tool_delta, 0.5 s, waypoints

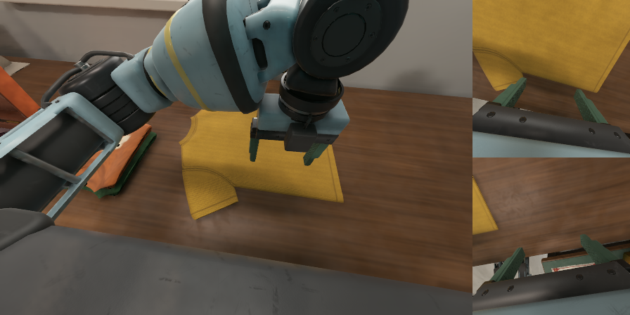R 456 194 58, 0 100 0, 99 0 -14, 110. L 86 255 169, 0 100 0, 100 0 -9, 95. Base. Head 8 57. Camera 1114, 0 84 55, 100 0 0

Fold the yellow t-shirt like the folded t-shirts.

R500499499500500500500 L467442525500500481477 B500500500 E499500
